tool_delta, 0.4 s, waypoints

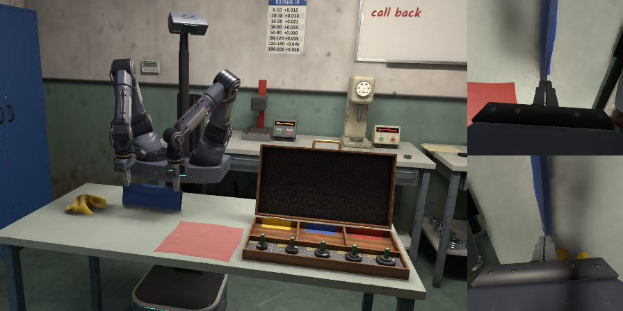R -434 526 1569, 3 99 15, -20 15 -97, 2. L -218 528 1526, 3 99 14, 20 -15 97, 2. Base. Camera 636, 1 24 97, 100 -3 0

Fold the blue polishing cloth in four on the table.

R500528515511500500498 L499471514489500500498 B500500500
